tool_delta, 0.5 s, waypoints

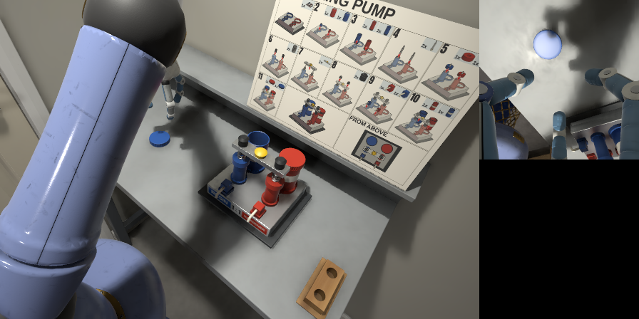R -158 446 600, 0 100 -1, 100 0 -8, 68, tips 0 -41 146, 36 21 146, -36 21 146. Base. Camera 589, 6 73 68, 100 -8 0

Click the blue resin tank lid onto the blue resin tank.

R512465572500501499501i500500500m500500500
